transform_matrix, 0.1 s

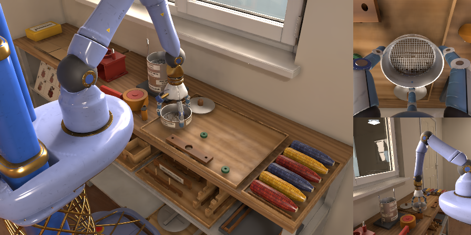R 432 -34 787, 0 0 -100, 50 87 0, 118, tips 0 -67 148, 58 33 148, -58 33 148. Base. Camera -382 -800 1591, 59 55 -59, 68 -74 -2
matrix: -0.866 0.501 -0.002 0.432 0.501 0.866 -0.002 -0.034 0.001 -0.003 -1.000 0.787; gripper: 0.118; thumb: 0.000 -0.067 0.148; index: 0.058 0.033 0.148; middle: -0.058 0.033 0.148
base: 0.000 0.000 0.000

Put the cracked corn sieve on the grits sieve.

matrix: -0.866 0.501 0.000 0.432 0.501 0.866 -0.001 -0.033 -0.001 -0.001 -1.000 0.821; gripper: 0.102; thumb: 0.000 -0.045 0.149; index: 0.029 0.016 0.148; middle: -0.028 0.015 0.148
